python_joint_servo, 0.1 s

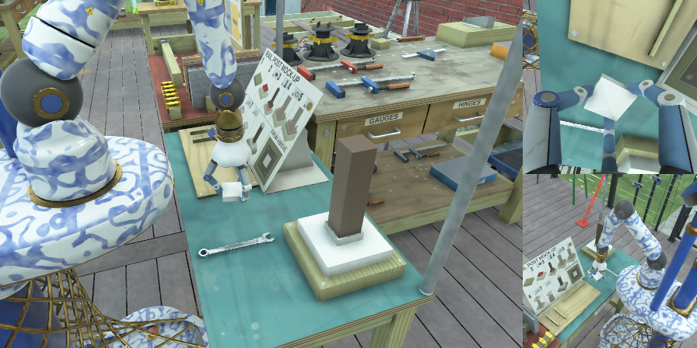R joints -21 38 -8 134 32 10 -5, 369 73 817, 0 0 -100, 98 -22 0, 57, tips 0 -33 144, 34 18 146, -33 18 146. Torso joints 580. Base. Camera 224 -611 1349, 25 78 -57, 95 -31 -2
arm.servo_j([-0.359, 0.666, -0.141, 2.336, 0.558, 0.174, -0.081])
arm.gripper.move(0.057)
arm.move_thumb(0.000, -0.033, 0.144)
arm.move_index(0.034, 0.018, 0.146)
arm.move_middle(-0.033, 0.018, 0.146)
torso.move(0.580)
base.move(0.000, 0.000, 0.000)

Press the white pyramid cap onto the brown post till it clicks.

arm.servo_j([-0.406, 0.560, -0.289, 2.295, 0.454, 0.342, -0.083])
arm.gripper.move(0.042)
arm.move_thumb(0.000, -0.005, 0.132)
arm.move_index(-0.009, -0.004, 0.121)
arm.move_middle(0.010, -0.003, 0.121)
